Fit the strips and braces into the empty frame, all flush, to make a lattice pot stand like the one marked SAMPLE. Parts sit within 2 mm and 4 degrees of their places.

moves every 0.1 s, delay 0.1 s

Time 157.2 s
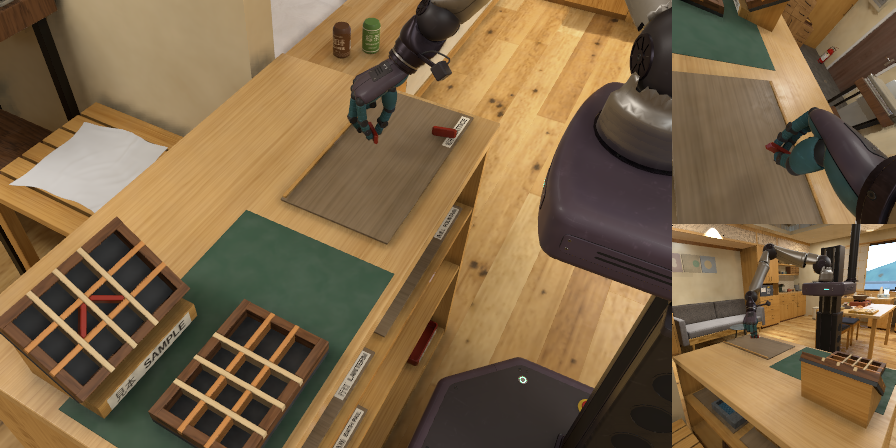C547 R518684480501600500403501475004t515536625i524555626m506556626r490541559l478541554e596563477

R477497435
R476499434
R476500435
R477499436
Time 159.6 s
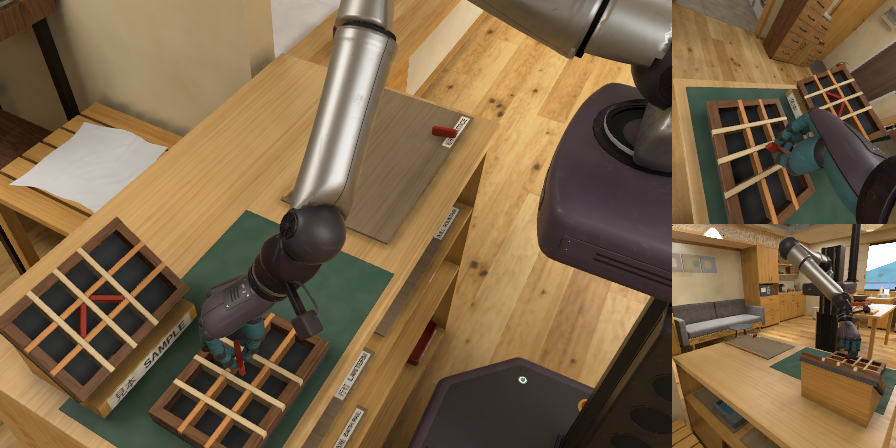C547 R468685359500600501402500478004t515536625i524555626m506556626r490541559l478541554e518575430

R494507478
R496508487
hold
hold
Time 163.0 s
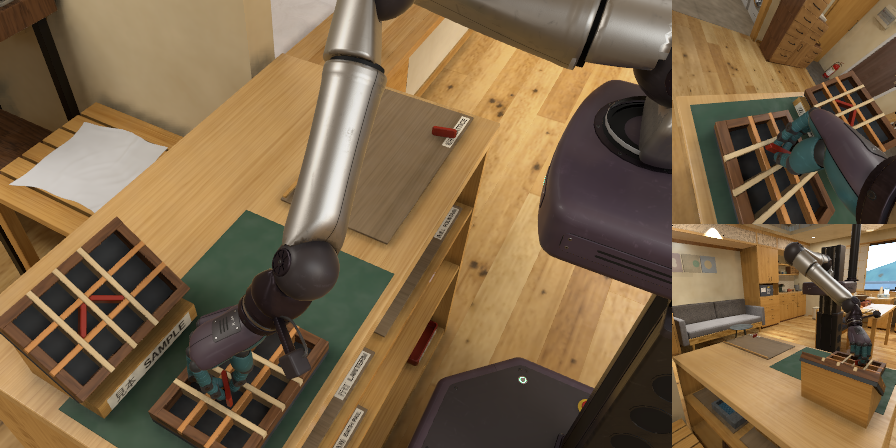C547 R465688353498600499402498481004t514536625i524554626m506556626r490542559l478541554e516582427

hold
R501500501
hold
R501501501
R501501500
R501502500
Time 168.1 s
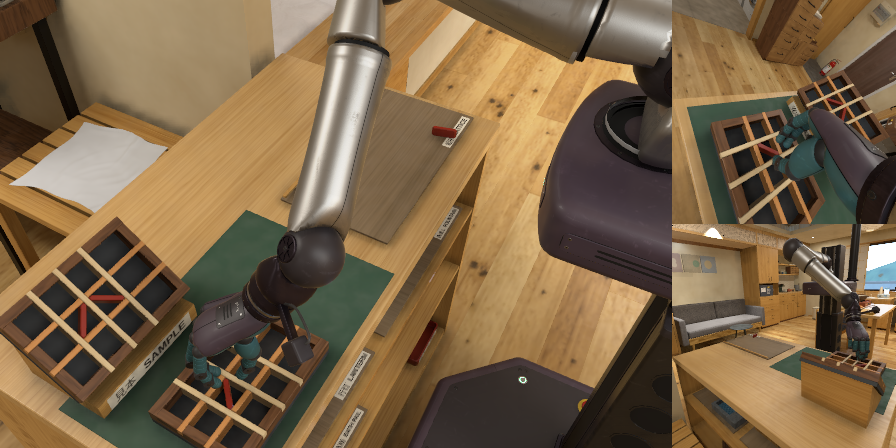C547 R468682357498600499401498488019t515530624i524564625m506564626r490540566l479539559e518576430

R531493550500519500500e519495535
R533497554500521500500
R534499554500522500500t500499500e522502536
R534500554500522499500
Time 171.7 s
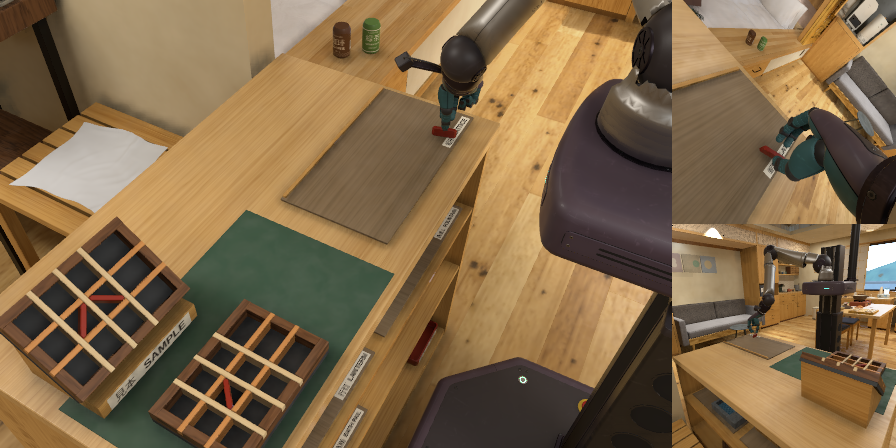C547 R558689501501600500525500597021t515529624i524565625m506565626r490540566l479539559e603565478

R500500499500500500500
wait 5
R500499498
hold
hold
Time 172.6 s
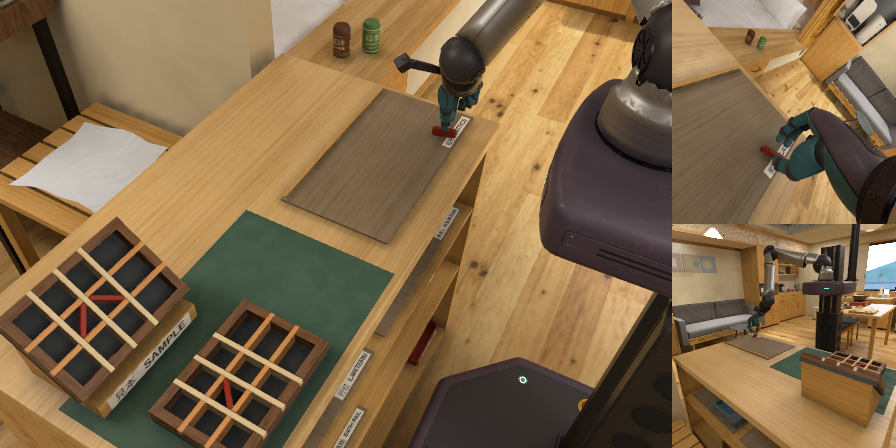C547 R558689500501600500525500597021t515529624i524565625m506565626r490540566l479539559e603565478

R500499498
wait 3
R501501499
R501503499
R501506499
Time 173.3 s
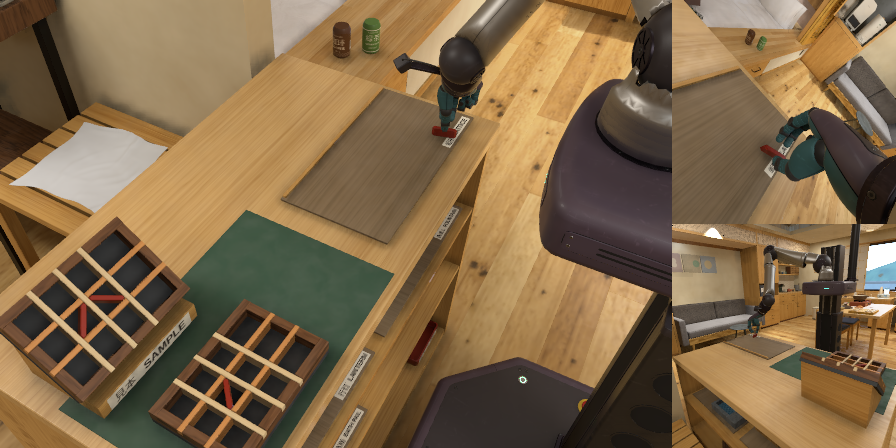C547 R557689500501600500524500597021t515529624i524565625m506565626r490540566l479539559e603566478

R500509499500500501500t500501500m500499499
R500510499t500500501i500499500m500499500
R501511499t501500500
R501508500t501505499i500497499m500497499r500501498l500500499
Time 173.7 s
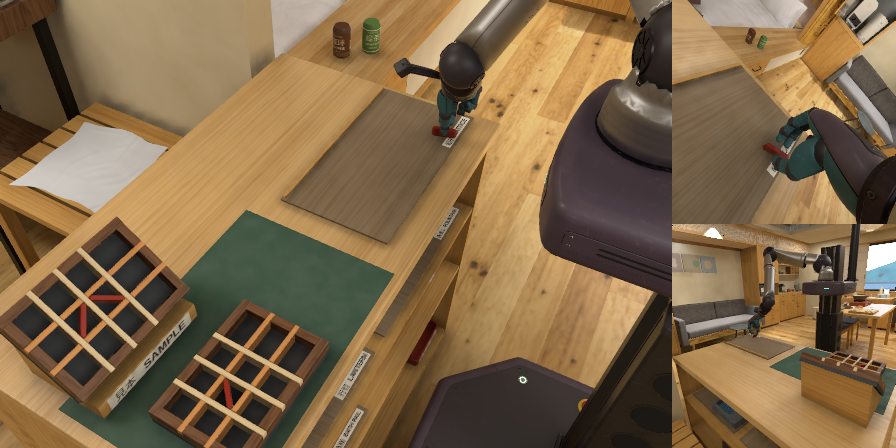C547 R557692500500600500525500597020t515529625i524564625m506564625r490540566l479539559e602568479

R501507499t500501500i500499500m500499500r500501500l501500500
Rl500500501
Rr500500501l500500501
hold
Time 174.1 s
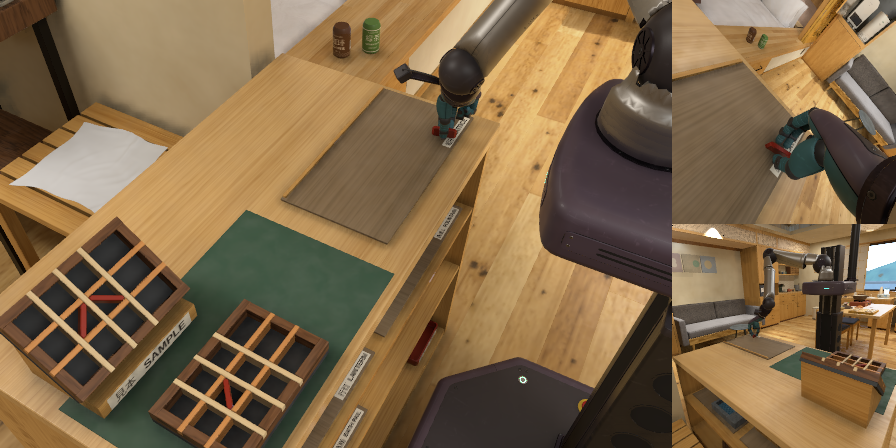C547 R558695500500600500524500597018t515531625i524563625m506563625r490541566l479539560e602570479

Rt500501500i500499500
Rm500499500
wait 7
Rt500501500i500499500m500499500
hold
R501499499
Rt500506498i500498499m500497499r500500498l500500499
Rt500505500i500495500m500495500r500499500
Ri500496500
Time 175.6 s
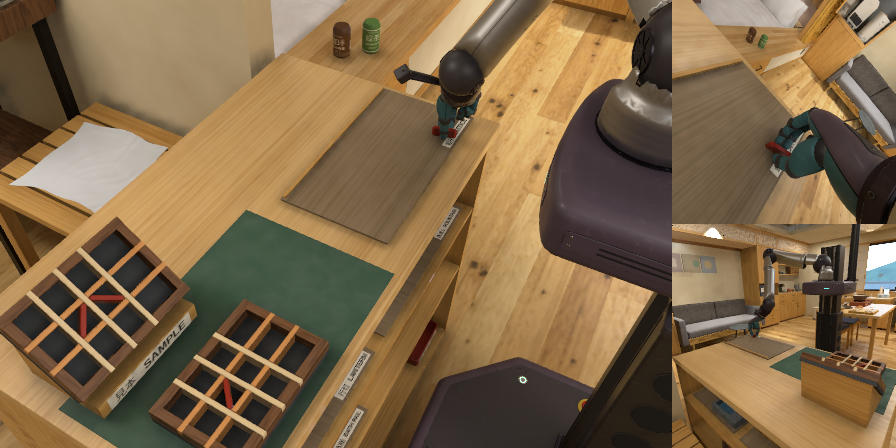C547 R558695500500600500525500597010t515535624i524560625m506560625r490540565l479539559e602570479

Rt500502501i500496501m500496501r500500501
Rt500499500i500495500m500495500l500500501
Rt500501500i500498500m500499500
Rt500506498i499498499m500498498r500500499l501500500
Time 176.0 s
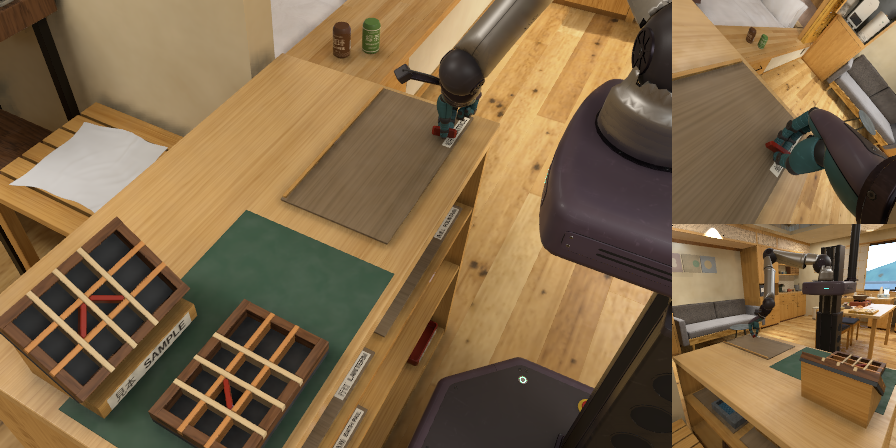C547 R558695500500600500525500597006t515535625i524556626m506555626r490540566l478539559e602570479

Rt500509497r500500497l501500497
Rt500509498i499498499m500497499
Ri499497499m500496499r500500497
Rt501506499r500500497l500500498
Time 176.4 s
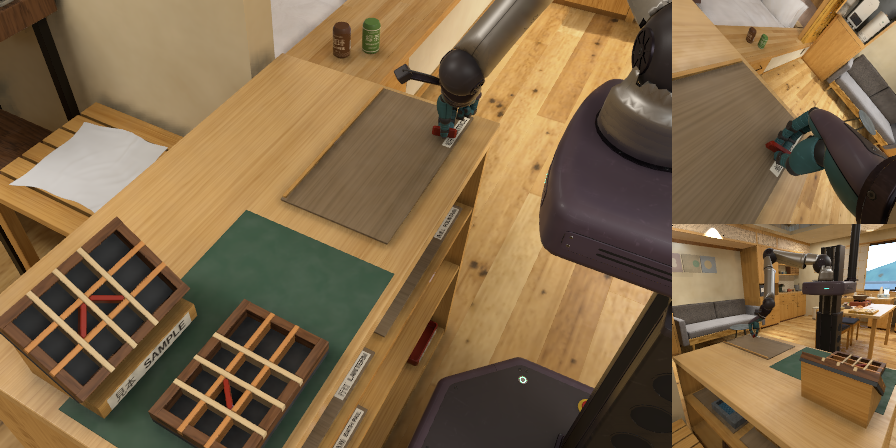C547 R558695500500600500524500597004t515537624i524557626m506557626r490540564l479539557e602570479

Ri500496499m500496498r500500497l500500498
hold
Rr500501498l500501498
hold
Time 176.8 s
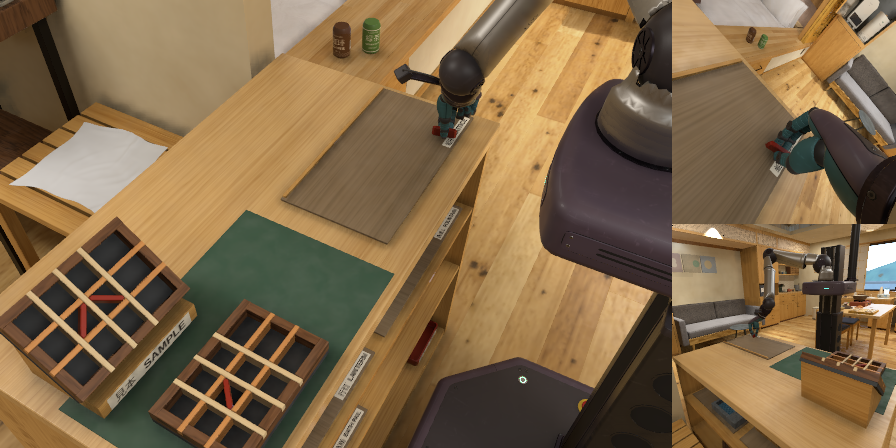C547 R558695500500600500525500597004t515537625i524556626m506556626r490540561l479539555e602570479

hold
R500497499
R500494499e503497499
R500488499
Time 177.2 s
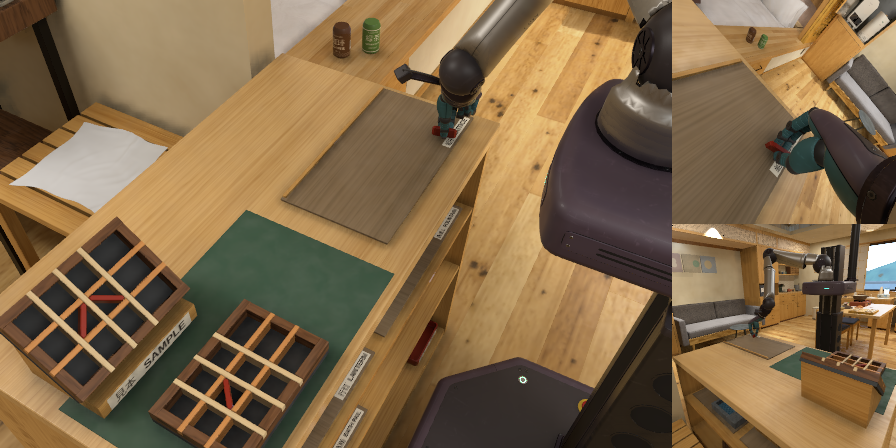C547 R558694500500600500524500597004t515537625i524556626m506556626r490541559l479540554e602570479

R501483498
R498477494
R494474488500499500500
R487477476500498500500e494484496
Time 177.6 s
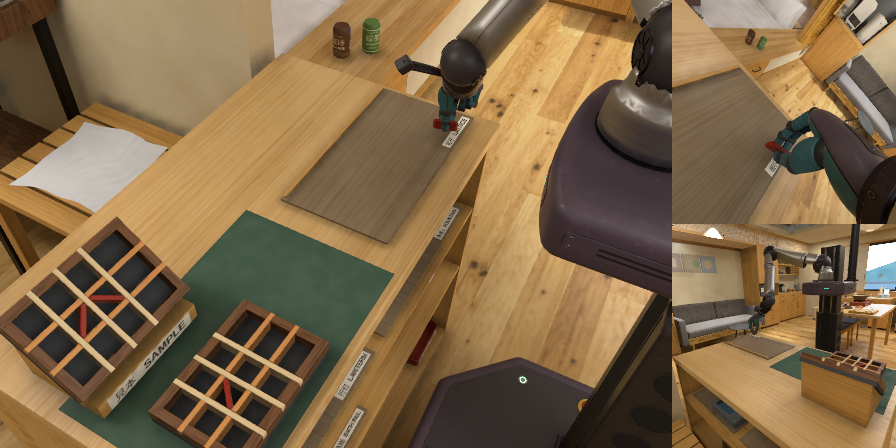C547 R557688499500600500524500597004t515537625i524556626m506556626r490541559l479540554e603564477

R480483464500496500500
R475491455500495500500
R471496449500495500500e471508503
R469499446500494500500
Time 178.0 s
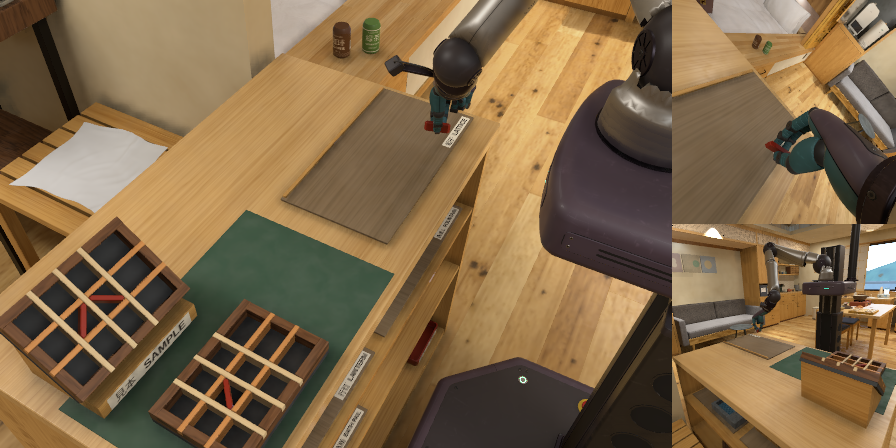C547 R549684486500600500520500598004t515537625i524556626m506556626r490541559l479540554e597562477

R468500445500494500500e463517502
R468501444500494500500
R467500444500494500500e456520498
R467499443500494500500
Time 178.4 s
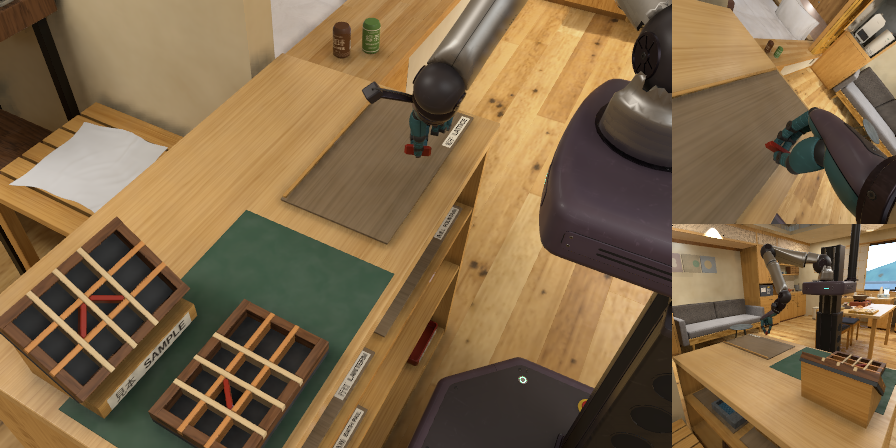C547 R538684468500600500513500599004t515537625i524556626m506556626r490541559l479540554e584568478

R467498444500494500500
R468500444500494500500e451521489
R468501445499494500500
R468501445500494500500e452523483
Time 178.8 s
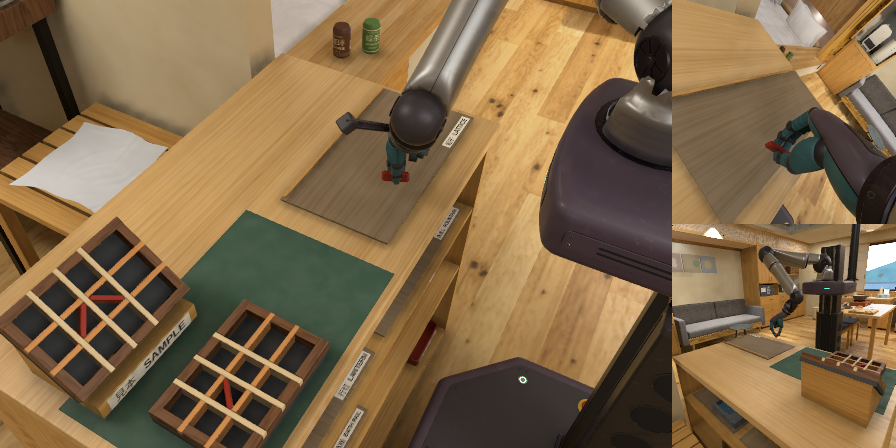C547 R526684450500600500506500600004t515537625i524556626m506556626r490541559l479540554e567575475

R467500445500494500500
R467500445500494500500
R468500445500494500500e452521473
R468501445500494500500
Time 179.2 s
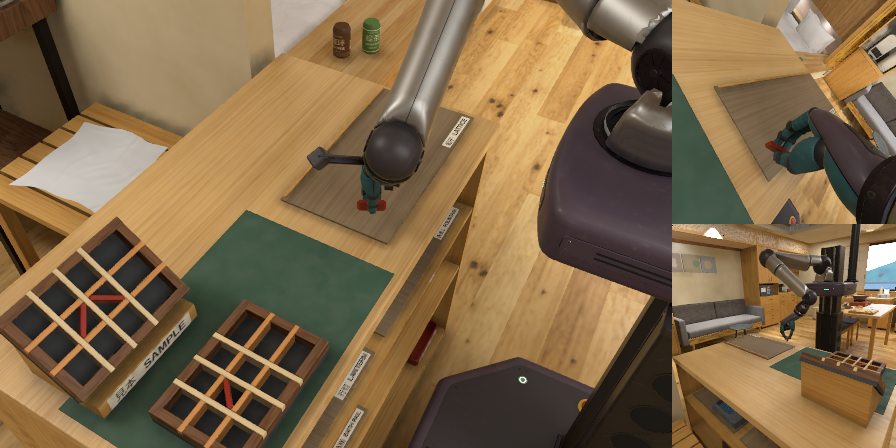C547 R515684432500600500499500600004t515537625i524556626m506556626r490541559l479540554e551581467

R468500445499494500500
R468500445499494500500e457517465
R469500445500494500500
R469499444500494500500
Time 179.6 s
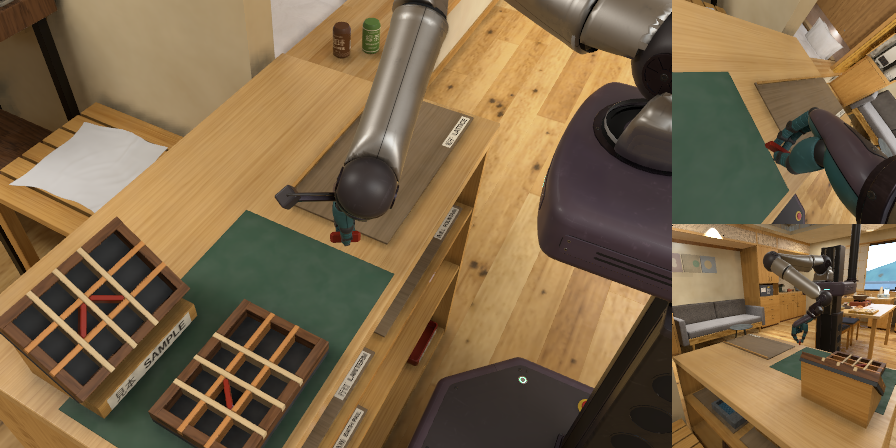C547 R504684414501600500492500600004t515537625i524556626m506556626r490541559l479540554e536587456

R470499445500494500500e464514458
R469498445499494501500
R468498445499494501500
R468498446500494501500e472510454
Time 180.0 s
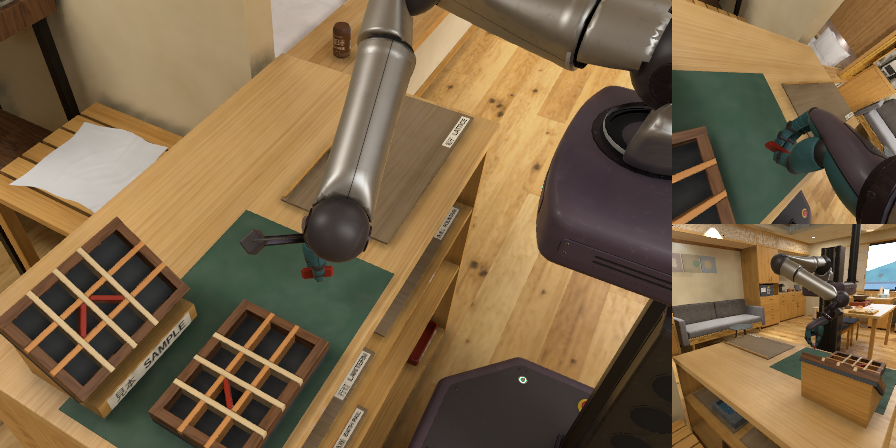C547 R493684396501600500486500599004t515537625i524556626m506556626r490541559l479540554e524591442

R468499445500494500500
R470499446500494500500t501507498m500497499r499501499
R470498447500494500500
R472501450499495501500e485509453
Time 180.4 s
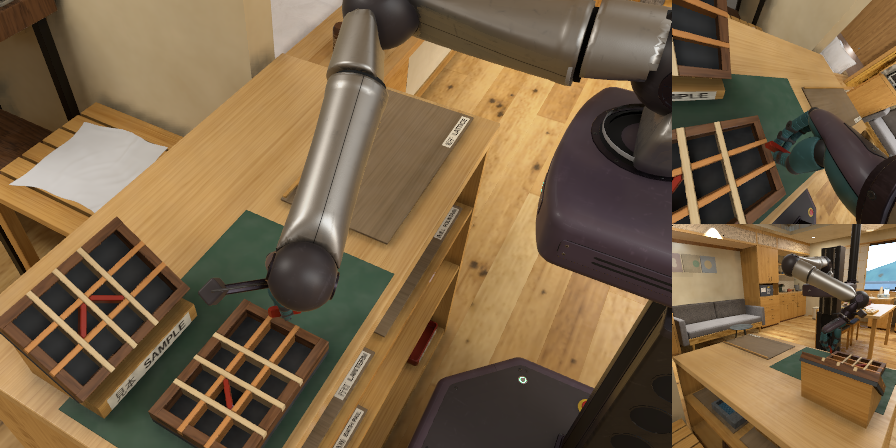C547 R483684380501600500480500598004t516537625i524556626m507556626r490541559l479540554e517593430

R475504455499495501500
R479506463
R484508471500497501500
R489507481
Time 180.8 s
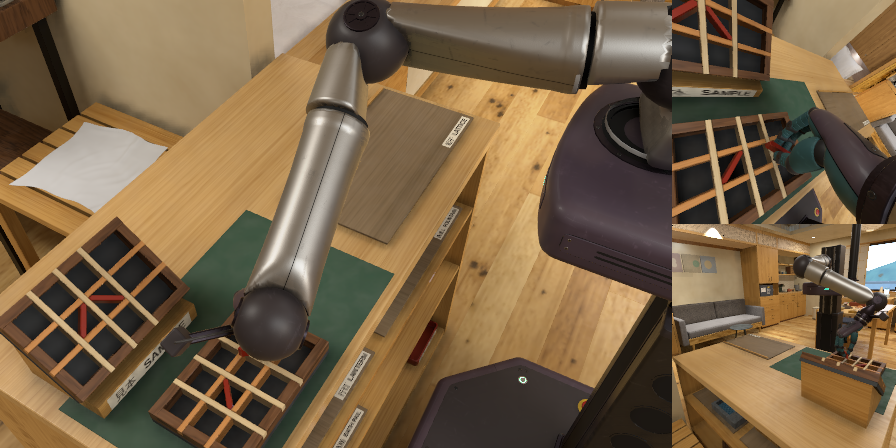C547 R473686365501600500475500597004t516537625i524556626m507556626r490542559l479540554e512596413

R494508489
R498506496
R500503499
R501500500500499500500
